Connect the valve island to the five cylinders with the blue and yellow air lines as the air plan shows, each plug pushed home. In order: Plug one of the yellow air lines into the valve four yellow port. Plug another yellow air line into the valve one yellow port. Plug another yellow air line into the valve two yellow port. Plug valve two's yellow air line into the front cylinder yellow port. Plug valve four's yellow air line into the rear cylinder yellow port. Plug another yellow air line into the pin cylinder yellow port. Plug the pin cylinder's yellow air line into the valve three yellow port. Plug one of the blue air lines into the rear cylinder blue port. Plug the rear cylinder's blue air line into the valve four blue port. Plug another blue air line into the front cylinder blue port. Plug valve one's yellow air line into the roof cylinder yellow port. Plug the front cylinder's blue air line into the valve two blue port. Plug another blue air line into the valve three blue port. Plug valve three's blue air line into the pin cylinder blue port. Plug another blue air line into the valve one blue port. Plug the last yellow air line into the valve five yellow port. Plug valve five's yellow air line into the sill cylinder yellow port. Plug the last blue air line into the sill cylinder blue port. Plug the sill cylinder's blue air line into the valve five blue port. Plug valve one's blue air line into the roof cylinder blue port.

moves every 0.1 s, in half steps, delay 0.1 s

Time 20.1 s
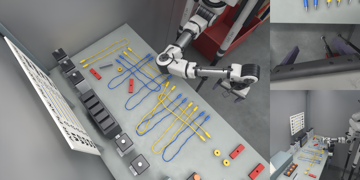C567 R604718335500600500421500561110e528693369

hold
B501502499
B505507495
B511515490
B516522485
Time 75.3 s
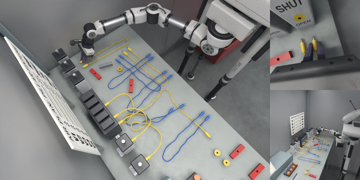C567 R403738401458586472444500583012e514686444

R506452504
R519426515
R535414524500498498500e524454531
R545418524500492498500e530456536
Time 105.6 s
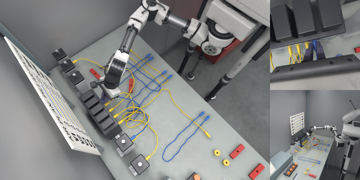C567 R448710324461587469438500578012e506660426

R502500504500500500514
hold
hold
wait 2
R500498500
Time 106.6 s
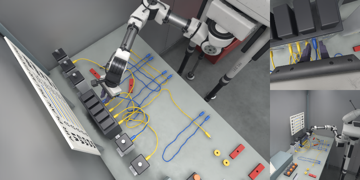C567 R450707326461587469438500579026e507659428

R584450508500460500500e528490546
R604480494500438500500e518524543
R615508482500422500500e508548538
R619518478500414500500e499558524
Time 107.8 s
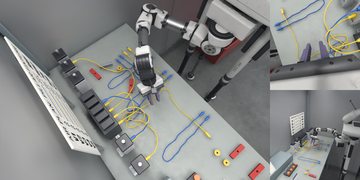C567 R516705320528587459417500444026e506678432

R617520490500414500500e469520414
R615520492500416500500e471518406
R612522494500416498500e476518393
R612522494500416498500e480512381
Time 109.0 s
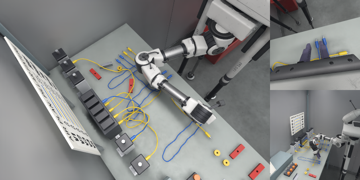C567 R579724316539587531562500422026e500690367

hold
hold
hold
R498514500500504500503
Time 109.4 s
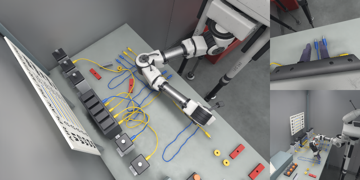C567 R579727316538587532564500423026e501691366

R498530500
R500542500500504500500
R500542500
R500536500500502500496
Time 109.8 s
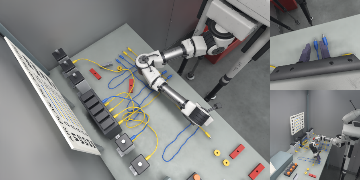C567 R579733316539587531562500421029e501694368

R500528498500502500470e500512506
R500516500e500502502
Re498498504
R500500500
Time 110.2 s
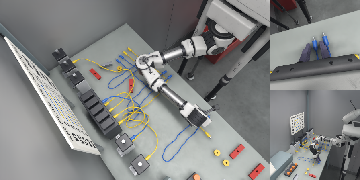C567 R579738316540587531561500421024e501697368

hold
hold
R500496500
R498476500500502500500
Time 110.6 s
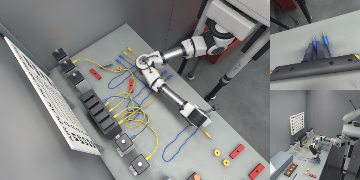C567 R579738316539587531561500421012e501697368

R498452498500510500500
R496426492500532500500e489462521
R489412481500556500500e486454539
R466406464500574500500e483448559
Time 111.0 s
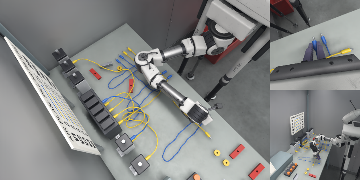C567 R578727314543587524548500412012e500693370

R445406447500582498500e487446561
R429408436500586498500
R422408432500586500500e495440548
R420412430500586500500e500432542
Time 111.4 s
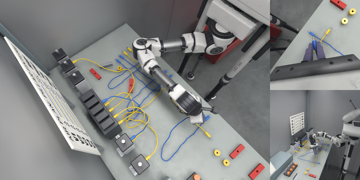C567 R567707303550587496491500400012e497681382

R420418430498586500500e506422534
R423430436498588500500e510422535
R427444442500588500500e514420529
R435462448500590500500e519420525
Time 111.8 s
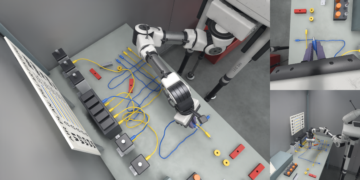C567 R551691289538587467434500425012e498666389

R440478457498590502500e523422521
R448498467498588502500e517448511
R453514473500588500500e509476490
R457526478500588500500e501494472
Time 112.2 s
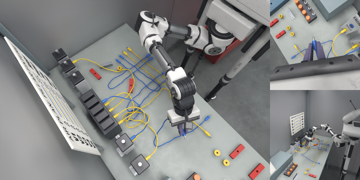C567 R538688280510587451402500479012e502651393

R461532480500588500500e498504458
R461534482500588500500e497514444
R457538480500584500500e505502436
R449546473500580500500e509494434
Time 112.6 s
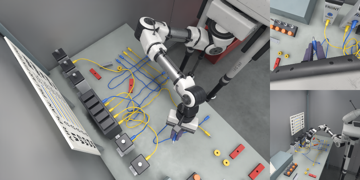C567 R528695275477587456412500547012e502652382

R442550469500570502500e504522428
R442554465500550502500e497542440
R446558465500530500500e498540456
R456550470500514500500e499528472
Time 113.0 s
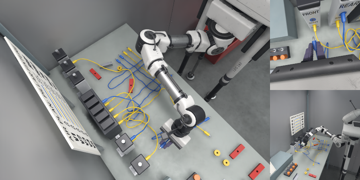C567 R518705269462586467435500576012e503656372

R469536476e499520484
R485520487
hold
R500500500
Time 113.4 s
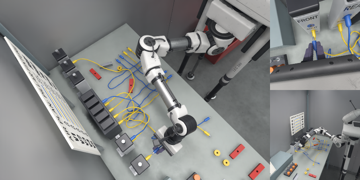C567 R512711265461587469438500578012e502660367

hold
R498500498
R487500489496500504500
R475498479494502508500
R469498474
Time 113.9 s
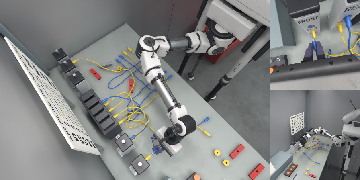C567 R511711264460586468437500578012e502660367

R471500474498500504500
R473502479
R477500481e503500490
R479500483e502500492
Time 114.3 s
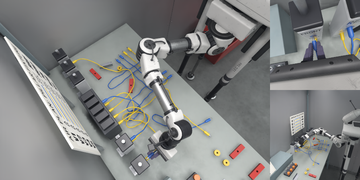C567 R505711259457584466438500579012e503662364

R479500483e503502490
R483500485e502500494
R489500489e500502498
R496500496e500498502
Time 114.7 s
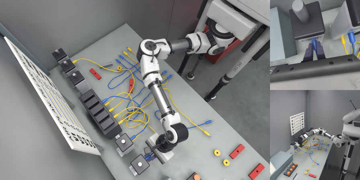C567 R503711257458585467438499578012e503662363

R502500498e500496504
R502500500e498502506
Re498504504
hold
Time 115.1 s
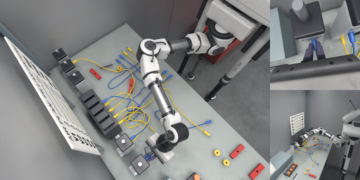C567 R503711257457584466438500578012e503662364

hold
R502498500500500500514
hold
hold
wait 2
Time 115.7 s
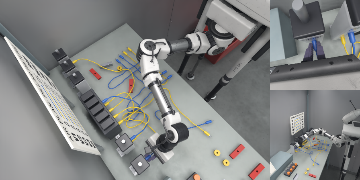C567 R503711257457584466438500579016e503662364

R500500500
R504490504
R513470511
R531450520500494500500
